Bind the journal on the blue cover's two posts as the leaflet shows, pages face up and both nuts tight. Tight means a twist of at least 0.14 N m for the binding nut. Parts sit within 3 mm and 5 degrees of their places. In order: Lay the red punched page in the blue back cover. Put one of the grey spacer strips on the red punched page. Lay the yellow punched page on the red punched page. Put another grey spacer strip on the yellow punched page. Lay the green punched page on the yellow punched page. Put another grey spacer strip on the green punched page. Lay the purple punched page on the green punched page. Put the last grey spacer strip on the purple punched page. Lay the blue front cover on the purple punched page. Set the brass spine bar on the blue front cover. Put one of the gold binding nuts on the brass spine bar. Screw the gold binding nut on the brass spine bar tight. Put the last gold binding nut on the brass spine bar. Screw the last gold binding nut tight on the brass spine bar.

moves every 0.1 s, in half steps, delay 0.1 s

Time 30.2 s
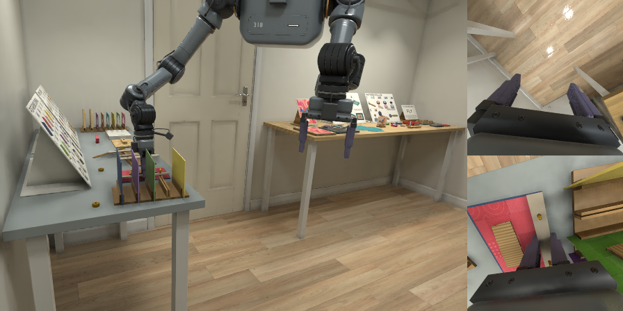C515 R427595509506599488541486410023e433502588 L557544429500600500595500470094e582506513

hold
R498500500500500500514
R498500500500500500509
hold
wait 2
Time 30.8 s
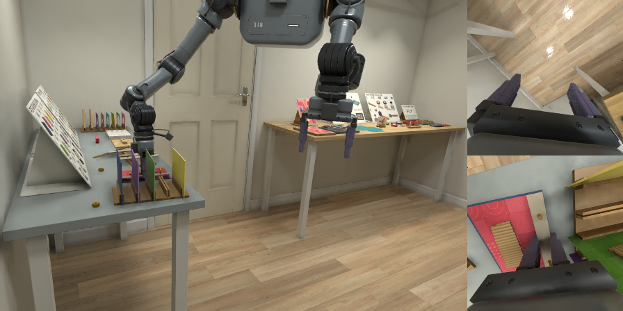C515 R427595509506599488541486410036e433502588 L557544429500600500595500470094e582506513

hold
R500498500
R500486500
R498474502
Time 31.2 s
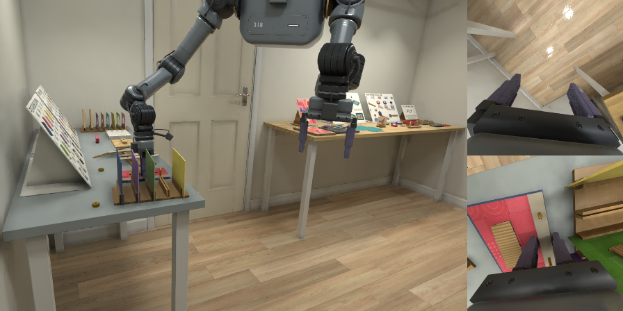C515 R427595509506599488541486410032e433502588 L557544429500600500595500470094e582506513

R497460504496496502500
R499454504492492503500
R502466504485486506500
R506478503479478509500
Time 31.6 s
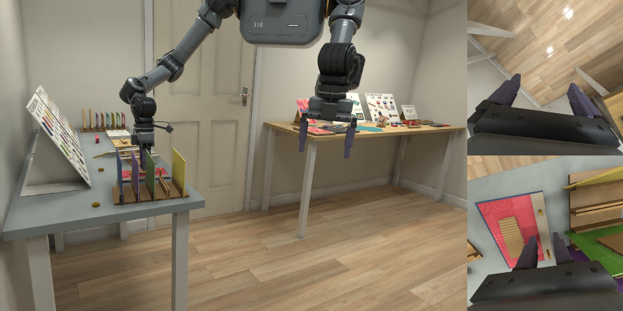C515 R426586509505599483545483412032e430500595 L557544429500600500595500470094e582506513

R511486507477476511500
R511486505475476511500
R511486505473474511500e483472559
R511486505473474511500e483470555
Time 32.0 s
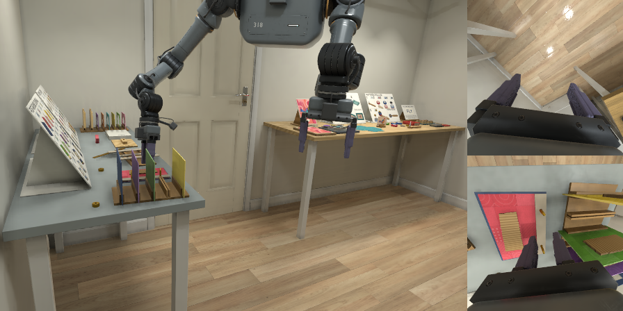C515 R429582511501594467562473426032e428495608 L557544428500600500595500470094e582506513

R512486502473474511500
R514486502473474511500
R515484506473476511500
R513484508475476513500
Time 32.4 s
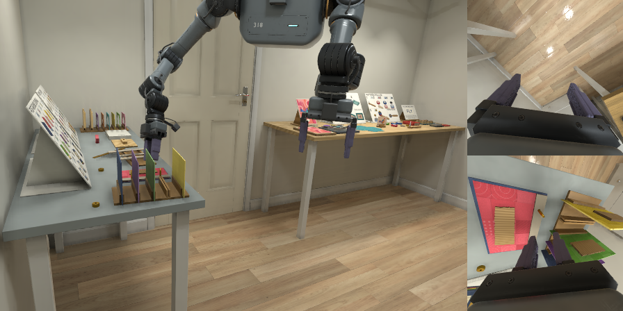C515 R431579511501586449577467446032e426489618 L557544428500600500595500470094e582506513

R511484507475476513500 L500500500
R511484505473474511500
R513484506473474511500
R515484508473476511500
